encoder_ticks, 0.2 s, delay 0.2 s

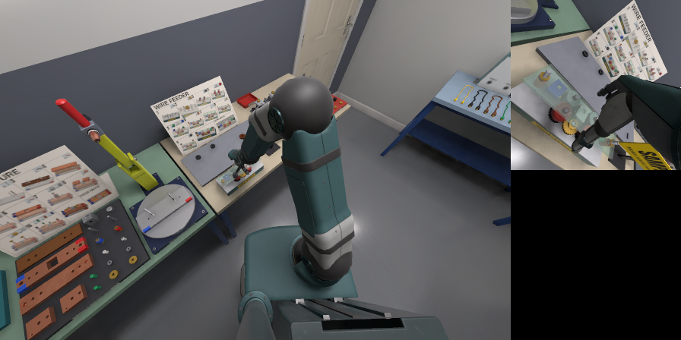R joints -29 29 127 -13 -16, 487 239 110, 10 -13 -99, 75 66 -1, 71, tips 15 -12 123, 16 105 124, 6 43 77. Torso joints 716. Base. Head -2 57. Camera 10 171 804, 54 -1 -84, -3 -100 0
1722,2379,3492,1896,1865,71,15,-12,123,16,105,124,6,43,77,716,0,0,2048,2030,2700

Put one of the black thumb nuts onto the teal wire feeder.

1708,2382,3462,1919,1875,60,15,-1,124,15,93,125,6,43,75,716,0,0,2048,2030,2700
